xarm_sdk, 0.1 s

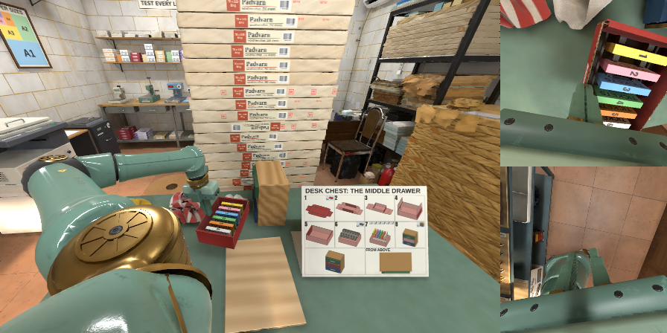R 393 -290 165, 17 1 -98, -2 -100 -1, 20. L 216 590 158, 10 -10 -99, 70 -70 14, 1. Base. Head 60 29. Camera 98 79 618, 44 76 -48, 87 -50 0
right.set_servo_cartesian([393.3, -289.7, 165.2, -179.2, -10.0, -1.3])
right.set_gripper_position(158)
left.set_servo_cartesian([216.2, 589.7, 158.0, 172.0, -0.1, 45.4])
left.set_gripper_position(6)
base.move(0.0, 0.0, 0.0)
head.move(60.1, 28.7)

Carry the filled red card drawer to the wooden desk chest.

right.set_servo_cartesian([394.0, -290.0, 165.4, -179.2, -10.0, -1.3])
left.set_servo_cartesian([223.9, 633.3, 153.2, 171.7, -0.1, 52.5])
left.set_gripper_position(0)
base.move(-0.1, 0.1, 0.0)
